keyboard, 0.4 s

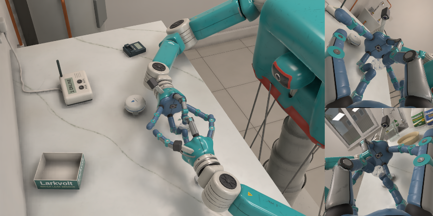R 52 692 648, 34 0 -94, -21 98 -8, 26, tips 0 -20 111, 92 0 112, 0 20 111, -92 0 112. L 53 690 647, -34 0 94, -1 -100 0, 21, tips 0 18 112, 76 0 121, 0 -17 111, -77 0 122. Camera 811, 0 70 72, 100 0 0

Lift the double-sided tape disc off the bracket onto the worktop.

R> d2 s3 L> x15
